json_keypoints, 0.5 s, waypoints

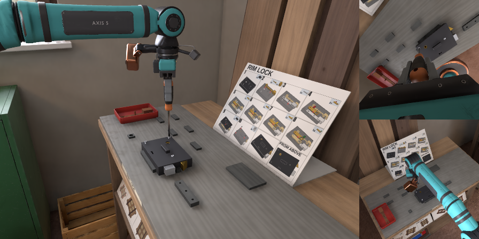R 751 37 207, 0 -1 -100, -40 -92 1, 33. Camera 464 -708 478, 37 84 -41, 92 -40 0
{"arm": {"points": [750.8, 37.6, 327.4, 761.5, 61.0, 207.2, 740.5, 12.4, 207.5]}}

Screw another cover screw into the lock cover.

{"arm": {"points": [750.7, 36.1, 325.1, 770.6, 43.5, 205.0, 729.8, 28.7, 205.1]}}
